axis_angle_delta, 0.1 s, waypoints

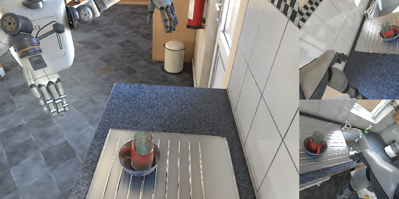R 500 -127 289, 0 0 -100, 100 0 0, 96, tips 15 -12 123, 21 106 124, 4 106 125, -13 107 122, -28 104 102. L 389 362 365, 0 0 -100, -100 0 0, 96, tips 15 12 123, 21 -106 124, 4 -106 125, -13 -107 122, -28 -104 102. Camera 1098 -262 706, -62 50 -60, 63 77 0

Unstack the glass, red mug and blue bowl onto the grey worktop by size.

right position: -3.1 -7.1 0.0; rotation: -0.26 0.96 -0.06 0.2
left position: 0.0 0.0 0.0
